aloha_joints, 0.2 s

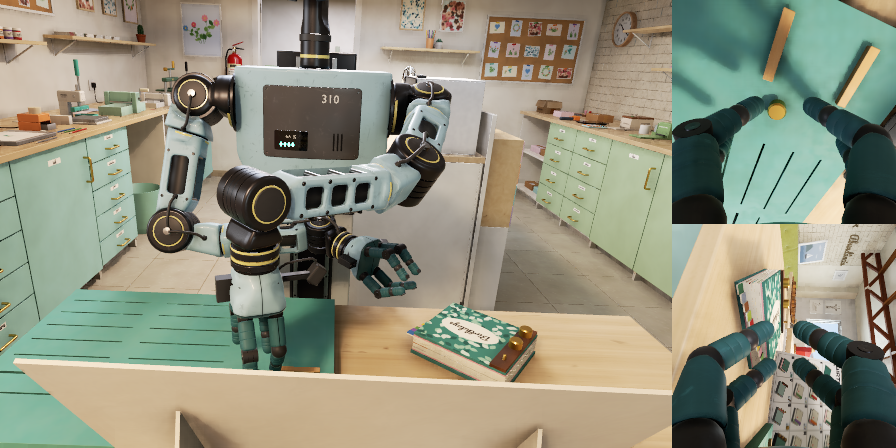R joints 19 15 -91 111 -56 -48 75, 302 186 70, 68 73 -12, 7 10 99, 14, tips 19 -15 131, 19 15 131, -19 15 131, -19 -15 131. L joints 72 -9 -68 46 -121 95 69, 543 -47 66, -1 1 -100, 94 33 0, 30, tips 19 23 131, 19 -24 131, -19 -56 131, -19 56 131. Torso joints 684. Base. Camera 1062 39 441, -94 2 -33, 0 100 4
[1.254, -0.154, -1.178, 0.796, -2.103, 1.652, 1.201, 0.27, 0.019, 0.023, 0.131, 0.019, -0.024, 0.131, -0.019, -0.056, 0.131, -0.019, 0.056, 0.131, 0.333, 0.257, -1.592, 1.936, -0.986, -0.832, 1.311, 0.13, 0.019, -0.015, 0.131, 0.019, 0.015, 0.131, -0.019, 0.015, 0.131, -0.019, -0.015, 0.131, 0.684, 0.000, 0.000, 0.000]

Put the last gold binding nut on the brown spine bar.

[1.252, -0.246, -1.198, 0.653, -2.117, 1.579, 1.168, 0.27, 0.019, 0.023, 0.131, 0.019, -0.024, 0.131, -0.019, -0.056, 0.131, -0.019, 0.056, 0.131, 0.334, 0.257, -1.591, 1.936, -0.984, -0.831, 1.310, 0.12, 0.019, -0.015, 0.131, 0.019, 0.015, 0.131, -0.019, 0.014, 0.131, -0.019, -0.015, 0.131, 0.684, 0.000, 0.000, 0.000]
